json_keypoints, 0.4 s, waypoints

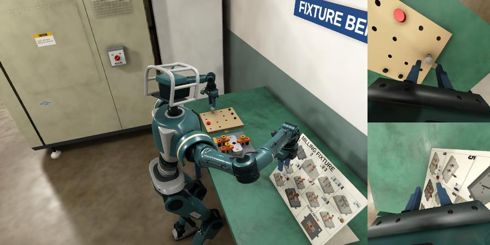R 412 -389 183, 0 0 -100, 96 28 0, 38. L 412 398 103, 0 0 -100, -10 100 0, 38. Base. Camera -232 -1078 1085, 22 79 -57, 93 -34 -11
{"right": {"points": [411.9, -389.3, 302.9, 384.4, -397.1, 182.8, 440.2, -380.9, 183.0]}, "left": {"points": [411.4, 398.6, 222.5, 408.7, 427.4, 102.5, 414.4, 369.4, 102.6]}, "base": [0.0, 0.0, 0.000]}

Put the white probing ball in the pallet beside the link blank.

{"right": {"points": [411.8, -389.1, 302.9, 384.3, -397.0, 182.8, 440.1, -380.8, 183.0]}, "left": {"points": [411.0, 398.9, 187.8, 408.3, 427.8, 67.7, 413.9, 369.7, 67.8]}, "base": [0.0, 0.1, 0.000]}
